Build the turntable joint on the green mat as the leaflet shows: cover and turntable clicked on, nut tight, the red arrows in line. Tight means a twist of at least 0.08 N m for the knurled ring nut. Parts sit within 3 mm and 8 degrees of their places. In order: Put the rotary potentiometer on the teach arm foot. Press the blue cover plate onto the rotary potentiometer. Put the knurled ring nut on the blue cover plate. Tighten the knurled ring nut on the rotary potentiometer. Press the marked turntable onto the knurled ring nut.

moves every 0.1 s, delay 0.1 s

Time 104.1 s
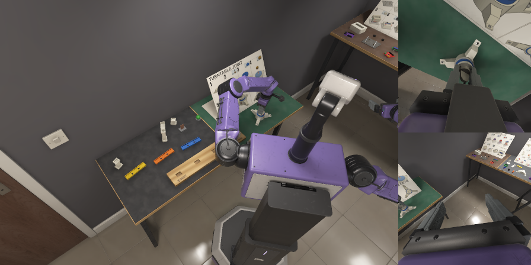C554 R701709444519550585597481489094e717742345 L594797506500600501551499586025e536705458

L499512500
hold
hold
L500507500
L500503500
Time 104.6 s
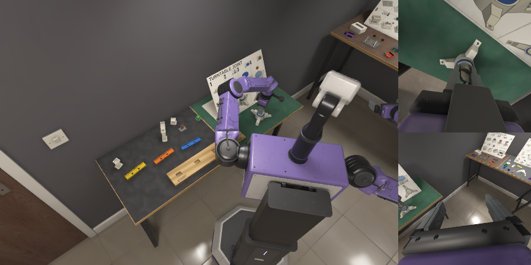C554 R701709444519550585597481489094e717742345 L594797506500600501551499586025e536706458

L500500500
L500498500
hold
hold
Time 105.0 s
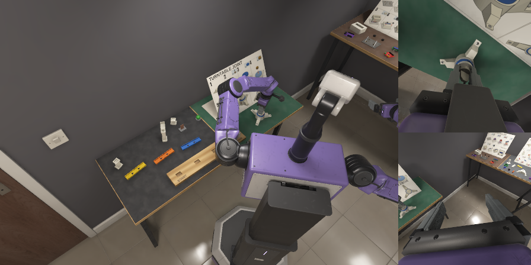C554 R702710444519550584597481489094e717742345 L594797506500600500552500586025e536705457

L500498500
hold
hold
L500500500
hold
hold
R500500500
L500500500500500500517
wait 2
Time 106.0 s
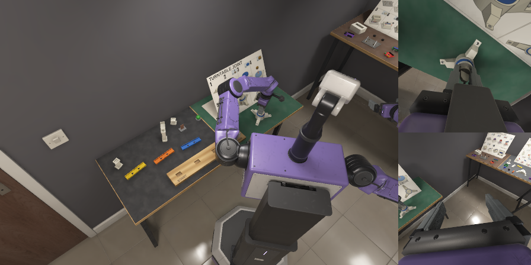C554 R702710444519550584597481489094e717742345 L594797506500600500552500586027e536705458

hold
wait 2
L499482500
L498465498501500499528
L493456489506500497500
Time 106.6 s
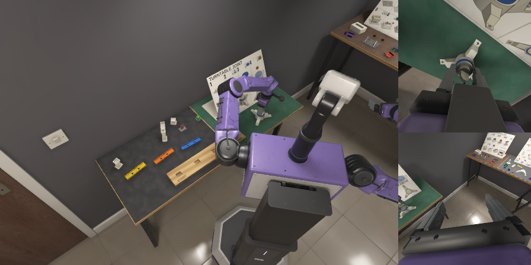C554 R702710444519550584597481489094e717742345 L594796506500600500552500586042e535705457

L487461477511500494540
L482466467515500491523
L480469463517500490500
L482472464516500490500
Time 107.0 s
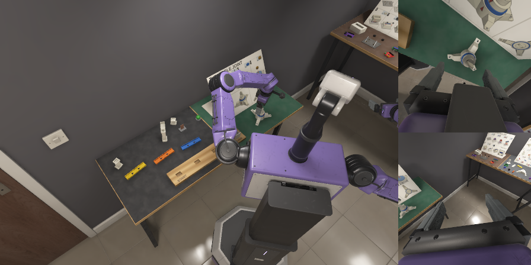C554 R702710444519550584598481489094e717742345 L591781500506599512551487585094e523691453

L485477468514500491500
L491485479
L496494490504500498500
L499499498
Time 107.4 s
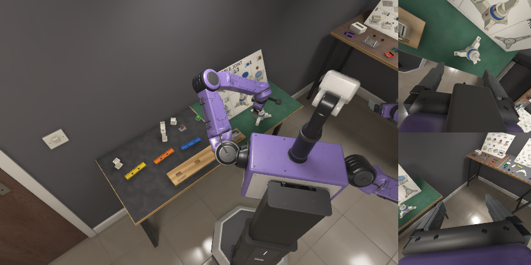C554 R702709444519550585598481489094e717742345 L585773488516594529549466581094e508681444

hold
hold
hold
hold
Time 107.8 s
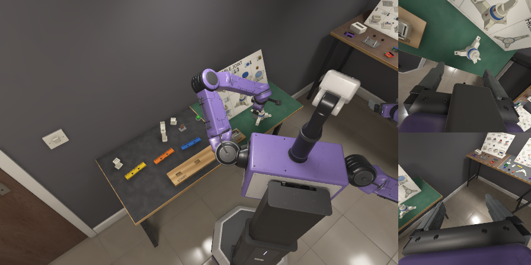C554 R702710444519550584597481489094e717742345 L585773488516594530549466580094e507681444

hold
hold
hold
hold
